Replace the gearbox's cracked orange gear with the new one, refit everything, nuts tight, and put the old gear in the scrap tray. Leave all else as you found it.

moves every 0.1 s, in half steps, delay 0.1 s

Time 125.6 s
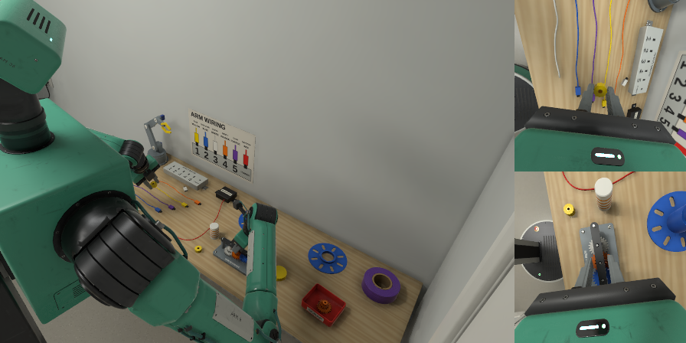C535 R491727453466591525558499581029e504688347 L406716523516591537564462566025e309636501

R508436489500504500500e512492502 L545498459492496502500
R523428474499510497500e517490489 L567498443489496503500
R538438455497518494500e521488470 L583498431487494502500
R557458437494526490500e522488451 L588500422486494504500
R568478425495532488500e518490433 L590500422486492504500
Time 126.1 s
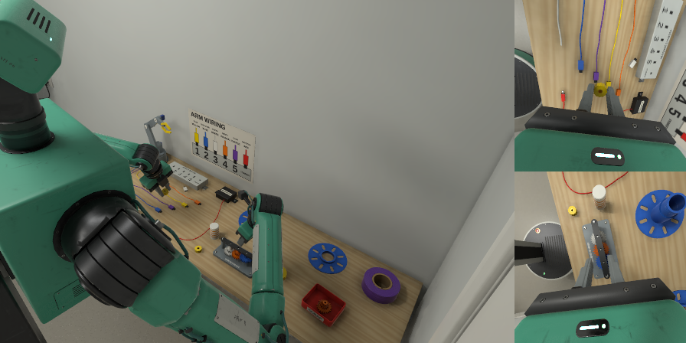C535 R497712447472592526566498575029e508686343 L422716510514595529562469572025e321647503

R576492418496534486500e514490419 L590498422486492504500
R581498414499536486500e510488414 L590498422486494504500
R579500413500538487500e505486412 L591500420485494506500
R579500413500538487500e500484411 L590500422485494506500
R580498416502536488500e498480415 L590498422486492504500
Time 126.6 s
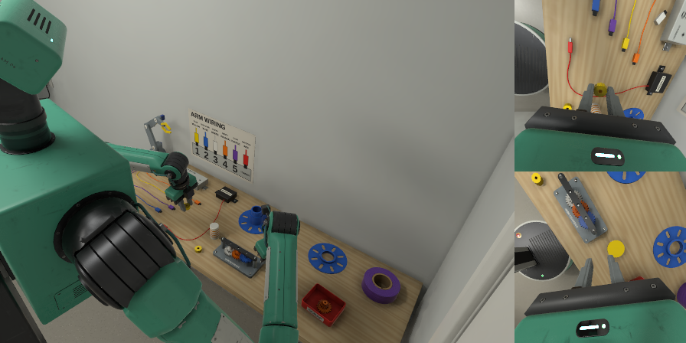C535 R517711426493595530586491550029e511683322 L446717490507598518558481579025e348663501

R580498416503536486500e494478415 L589498423486492504500
R580498416505536487500e490478417 L589500423486492504500
R577498417507536488500e485476419 L587502424486494504500
R570498424508534489500e484478430 L579512429486494504500
R558496436507528490500e483480443 L568522441489494503500
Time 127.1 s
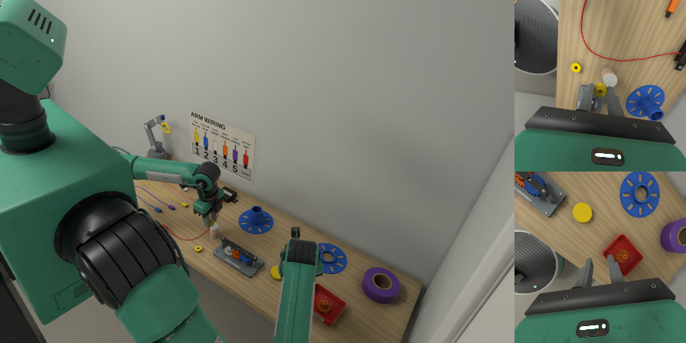C535 R539711404513593533596479519029e509677299 L469717470502600505554494584025e376672493

R540498456504520493500 L548526458492496502500
R521498477503510495500 L527518476
R507498490502504496500 L509510491
R499496497501502498500
hold
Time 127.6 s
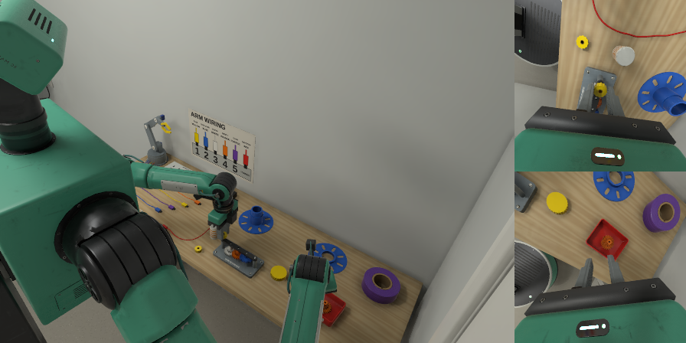C535 R547711396522591535596474506029e506673289 L479722462500600501552499586025e389675486

hold
R498498499 L498498499
hold
hold
R495498502 L495498502
hold
